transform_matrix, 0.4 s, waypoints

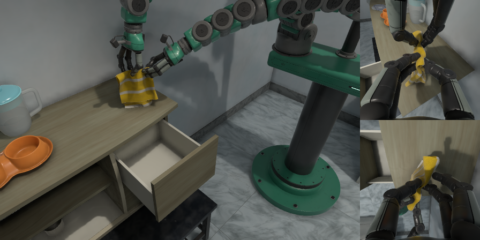R 809 -475 949, 16 -5 -99, 1 -100 6, 7, tips 0 -4 143, 12 32 146, -12 8 148. L 756 -453 941, 74 -47 -48, -51 -86 4, 0, tips 0 8 146, 12 -7 147, -12 -7 147. Camera 1279 233 1407, -55 -55 -64, -70 72 -2
right matrix: 0.987 0.010 0.163 0.809 0.019 -0.998 -0.053 -0.475 0.162 0.055 -0.985 0.949; gripper: 0.007; thumb: 0.000 -0.004 0.143; index: 0.012 0.032 0.146; middle: -0.012 0.008 0.148
left matrix: 0.427 -0.514 0.744 0.756 -0.219 -0.857 -0.466 -0.453 0.877 0.035 -0.479 0.941; gripper: 0.000; thumb: 0.000 0.008 0.146; index: 0.012 -0.007 0.147; middle: -0.012 -0.007 0.147

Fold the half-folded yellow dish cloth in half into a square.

right gripper: 0.000; thumb: 0.000 0.003 0.140; middle: -0.012 -0.005 0.143
left matrix: 0.427 -0.513 0.744 0.756 -0.219 -0.857 -0.465 -0.453 0.877 0.035 -0.479 0.941; thumb: 0.000 -0.012 0.136; index: 0.012 0.009 0.140; middle: -0.012 0.008 0.140
